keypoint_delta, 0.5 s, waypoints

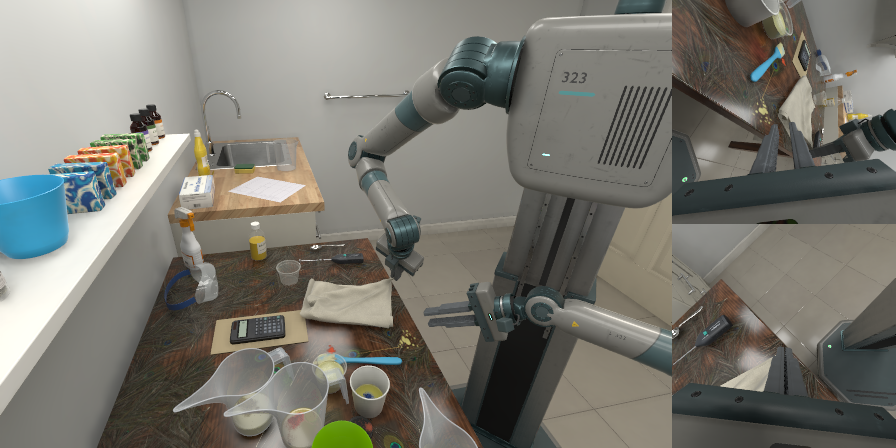R 184 640 880, 8 87 49, 74 28 -61, 2. L 244 627 680, -76 50 42, -40 -86 32, 20. Camera 1508, 0 46 89, 100 0 0

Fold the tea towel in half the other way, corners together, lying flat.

R486519506514499499507497504 L500500500
